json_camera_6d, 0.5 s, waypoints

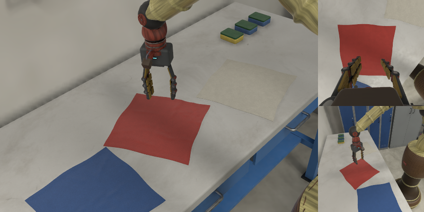R 7 -45 1186, 9 77 64, 95 12 -28, 67. Camera 868, -8 -77 -63
{"arm": {"position": [0.007, -0.045, 1.186], "rotation": [0.295, -0.631, 0.718, 0.951, 0.121, -0.285], "gripper": 0.067}}

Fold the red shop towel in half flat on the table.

{"arm": {"position": [-0.109, 0.012, 1.189], "rotation": [0.653, -0.520, 0.550, 0.753, 0.372, -0.542], "gripper": 0.046}}
